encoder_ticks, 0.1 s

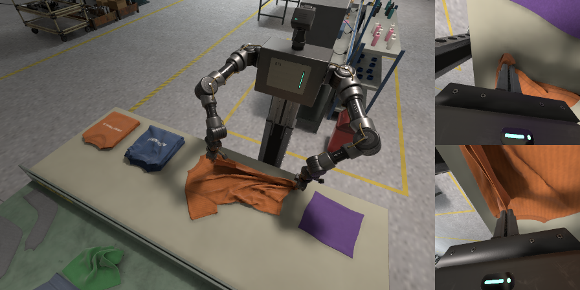R joints 85 15 -127 71 -66 18 -122, 509 -243 960, -29 -11 -95, 96 -3 -28, 3. L joints 73 33 -120 90 -54 2 57, 410 263 889, -25 -11 -96, 97 0 -25, 2. Torso joints 938. Base. Camera 1319 191 2016, -62 -32 -72, -47 88 2
3015,2220,600,2860,1298,2250,661,3,2884,2428,683,3077,1438,2069,2698,2,938,0,0,2048

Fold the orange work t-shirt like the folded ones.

2991,2181,581,2761,1296,2295,611,4,2881,2413,682,3043,1433,2092,2687,2,939,0,0,2048
